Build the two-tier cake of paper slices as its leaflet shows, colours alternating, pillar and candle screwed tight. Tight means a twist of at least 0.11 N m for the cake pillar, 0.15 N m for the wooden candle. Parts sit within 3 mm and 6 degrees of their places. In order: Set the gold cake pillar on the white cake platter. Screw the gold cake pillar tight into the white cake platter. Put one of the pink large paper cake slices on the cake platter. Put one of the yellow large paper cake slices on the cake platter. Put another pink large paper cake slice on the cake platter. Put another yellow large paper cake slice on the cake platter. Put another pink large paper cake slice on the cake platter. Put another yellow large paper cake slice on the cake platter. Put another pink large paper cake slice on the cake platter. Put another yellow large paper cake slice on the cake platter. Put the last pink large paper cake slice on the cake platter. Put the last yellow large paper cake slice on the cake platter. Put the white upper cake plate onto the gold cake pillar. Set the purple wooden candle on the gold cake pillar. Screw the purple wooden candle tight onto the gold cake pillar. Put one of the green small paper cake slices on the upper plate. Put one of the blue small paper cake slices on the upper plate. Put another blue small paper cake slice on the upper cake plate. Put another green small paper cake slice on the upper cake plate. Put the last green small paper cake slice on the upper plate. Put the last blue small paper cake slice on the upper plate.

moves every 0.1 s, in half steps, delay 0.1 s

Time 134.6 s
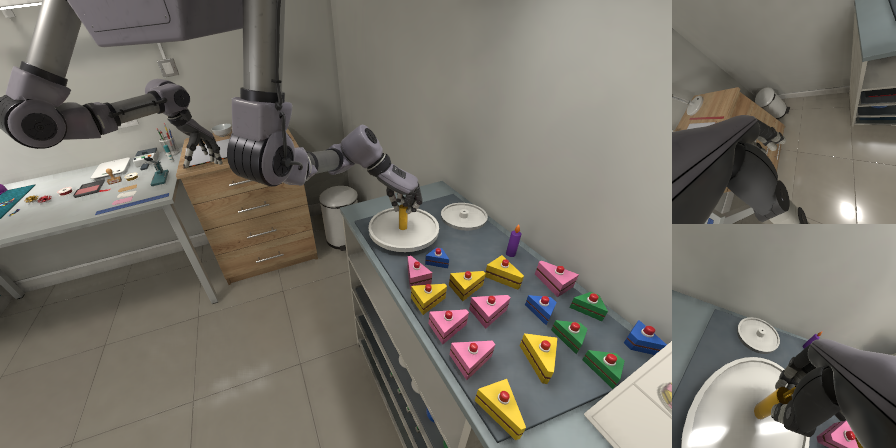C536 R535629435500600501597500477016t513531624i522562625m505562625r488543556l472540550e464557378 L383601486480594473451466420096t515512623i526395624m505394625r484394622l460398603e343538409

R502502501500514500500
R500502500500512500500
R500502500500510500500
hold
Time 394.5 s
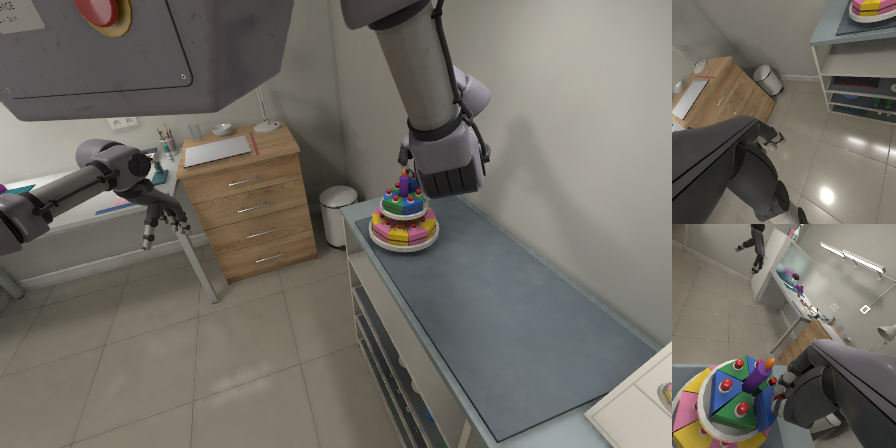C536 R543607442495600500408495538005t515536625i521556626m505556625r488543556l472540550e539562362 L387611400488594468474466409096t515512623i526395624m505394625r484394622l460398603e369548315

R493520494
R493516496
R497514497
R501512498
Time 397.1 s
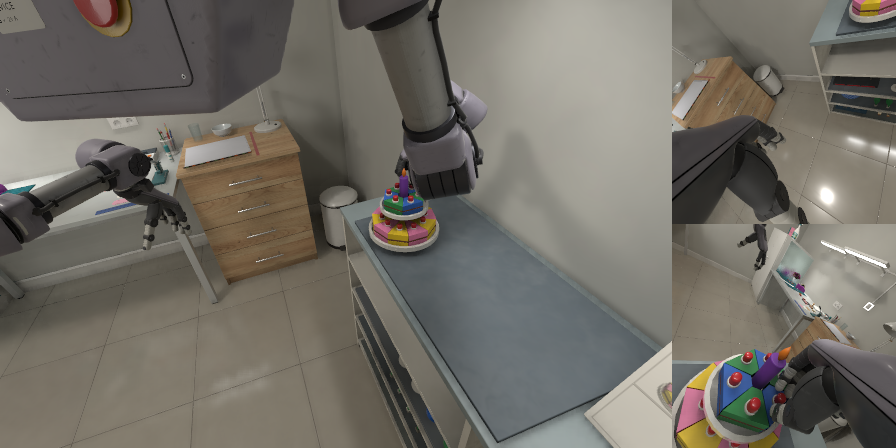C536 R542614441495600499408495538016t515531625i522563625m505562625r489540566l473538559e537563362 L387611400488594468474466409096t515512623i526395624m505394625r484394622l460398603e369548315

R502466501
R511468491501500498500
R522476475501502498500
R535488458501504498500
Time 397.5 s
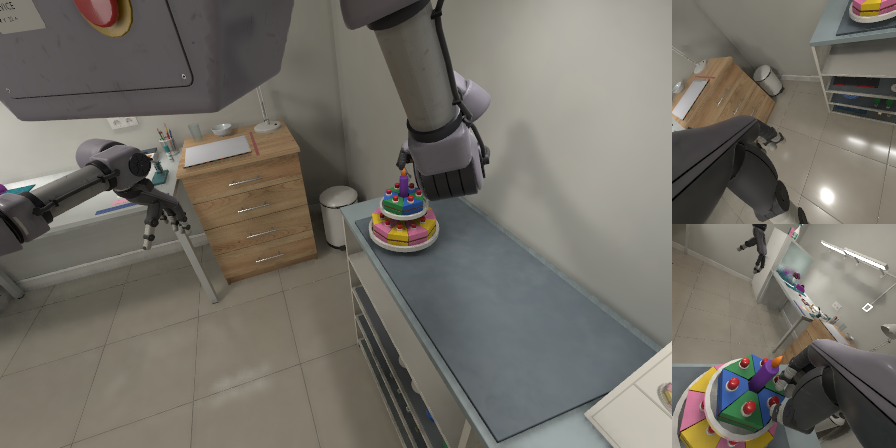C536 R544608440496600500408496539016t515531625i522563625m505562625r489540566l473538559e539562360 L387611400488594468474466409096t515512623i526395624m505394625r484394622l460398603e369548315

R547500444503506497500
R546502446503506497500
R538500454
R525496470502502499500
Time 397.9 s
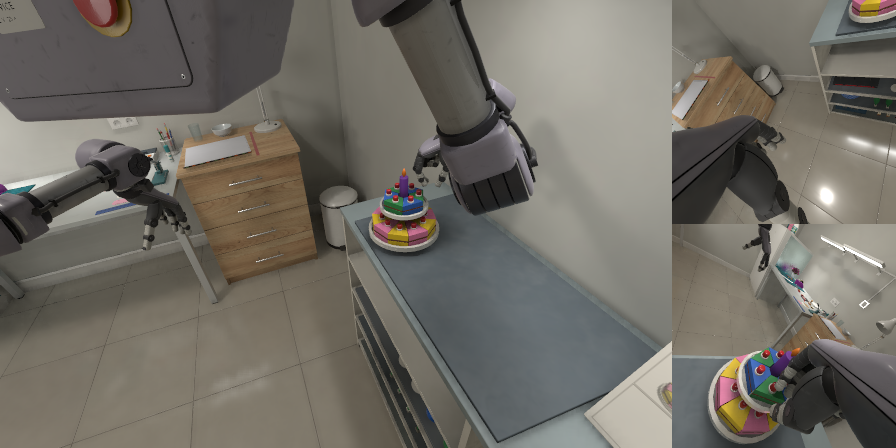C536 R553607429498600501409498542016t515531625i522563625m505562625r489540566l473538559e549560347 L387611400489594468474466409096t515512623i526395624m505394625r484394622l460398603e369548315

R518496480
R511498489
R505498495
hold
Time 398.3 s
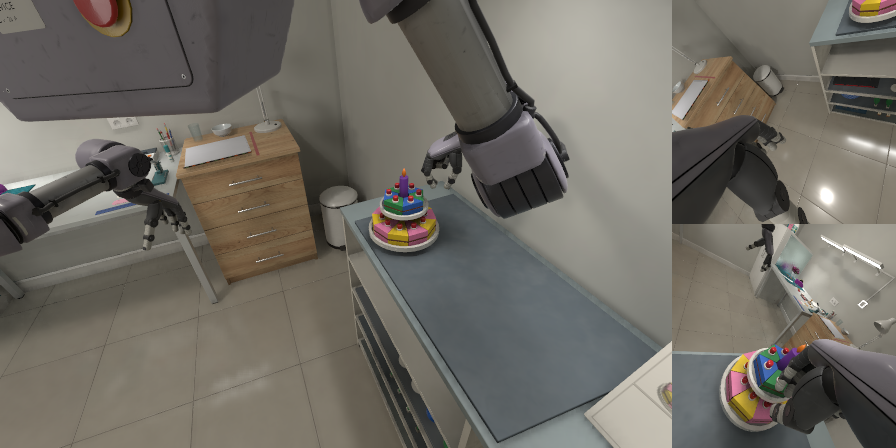C536 R557607425499600502410498543016t515531625i522563625m505562625r489540566l473538559e555557341 L387611400488594468474466409096t515512623i526395624m505394625r484394622l460398603e369548315

hold
hold
R508496486501500498500t500499500i500501500m500502500
R517490467t500495500i500505500m500505500
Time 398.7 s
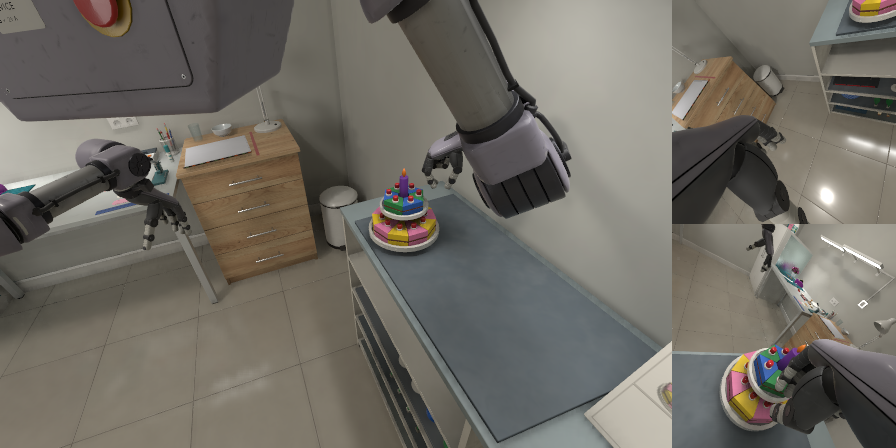C536 R557607425499600503410498543016t515531625i522563625m505562625r489540566l473538559e555557340 L387611400488594468474466409096t515512623i526395624m505394625r484394622l460398603e369548315

R525482447499498498500t500492500i501508500m500508500
R524476436499496498500t500490500i501510500m500510500
R516476436498496499500t500489500i501511500m500511500
R506478448498496501500t500490500i501509500m500509500
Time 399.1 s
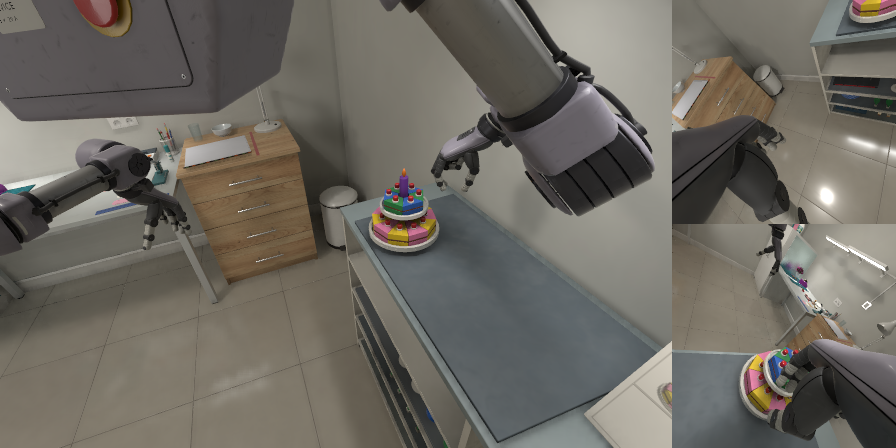C536 R562602413501600502409500541034t515522625i523572625m505572625r489540566l473538559e565549328 L387611400489594468474466409096t515512623i526395624m505394625r484394622l460398603e369548315

R499484465498496501500
R498490479498496501500m500503500
R497494487
R500496492
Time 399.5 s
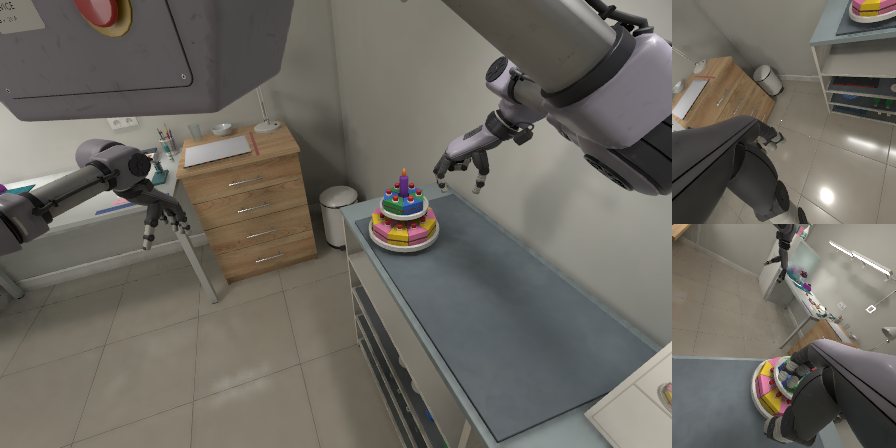C536 R562599406501600500408500539050t515514625i523579625m505579625r489540566l473538559e573538321 L387611400488594468474466409096t515512623i526395624m505394625r484394622l460398603e369548315

hold
R500500500
hold
hold
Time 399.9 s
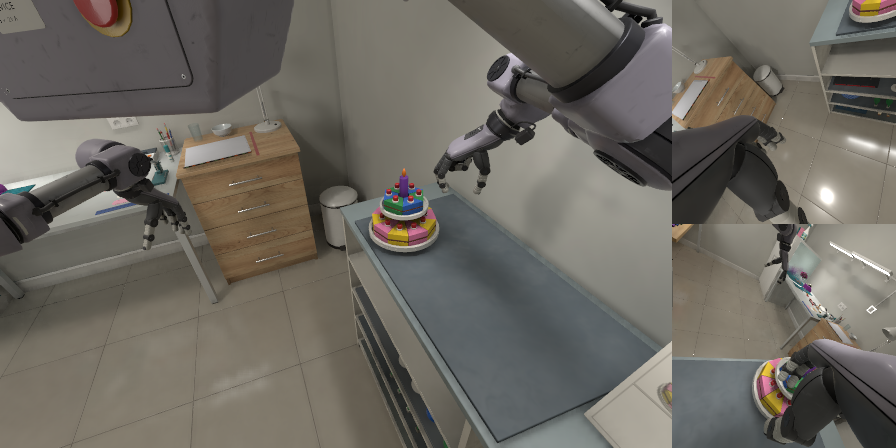C536 R562599405500600500408500538050t515514625i523579625m505580625r489540566l473538559e574537320 L387611400488594468474466409096t515512623i526395624m505394625r484394622l460398603e369548315

hold
hold
hold
hold
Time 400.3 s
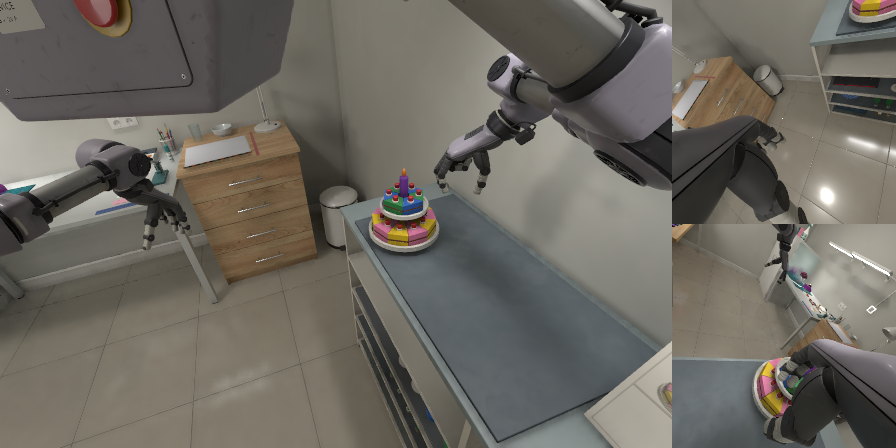C536 R562599405500600500408500538050t515514625i523579625m505580625r489540566l473538559e574537320 L387611400488594468474466409096t515512623i526395624m505394625r484394622l460398603e369548315

hold
hold
hold
hold
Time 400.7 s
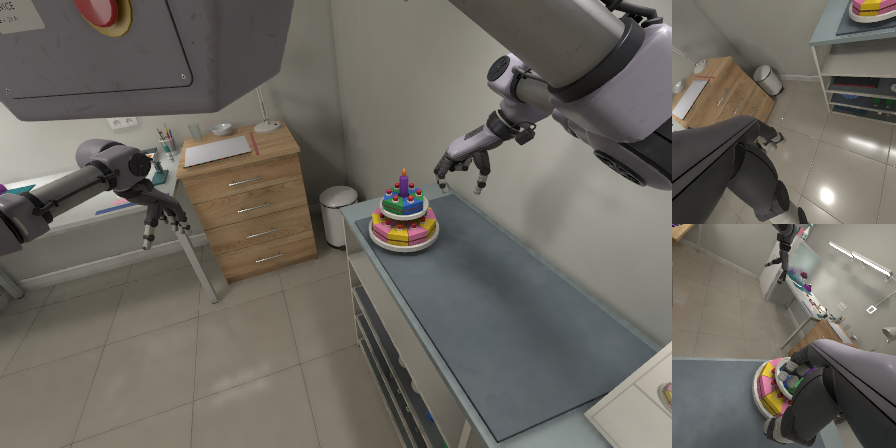C536 R562599405500600500408500538050t515514625i523579625m505580625r489540566l473538559e574537320 L387611400488594468474466409096t515512623i526395624m505394625r484394622l460398603e369548315

done
